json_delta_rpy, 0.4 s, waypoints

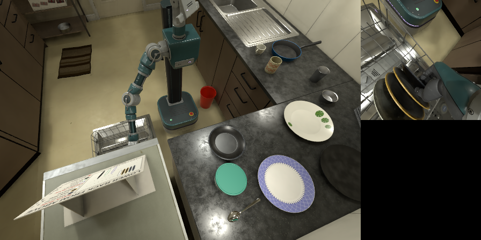R 422 -455 394, 10 -42 -90, -19 88 -43, 1, tips 16 33 124, 21 51 125, 5 47 124, -12 48 122, -27 48 109. Base. Camera 926 -296 1729, -45 16 -88, 32 95 1

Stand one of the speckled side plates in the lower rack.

{"arm": {"position": {"x": -0.9, "y": 6.5, "z": 0.5}, "rotation": {"roll": 0.0, "pitch": 0.1, "yaw": 0.1}, "grip": 0.22, "thumb": {"thumb_x": -0.9, "thumb_y": -10.9, "thumb_z": -0.7}, "index": {"index_x": 0.4, "index_y": 14.9, "index_z": 0.1}, "middle": {"middle_x": 0.0, "middle_y": 18.3, "middle_z": 0.3}, "ring": {"ring_x": -1.6, "ring_y": 21.3, "ring_z": 0.6}, "little": {"little_x": -1.6, "little_y": 17.0, "little_z": 1.0}}}
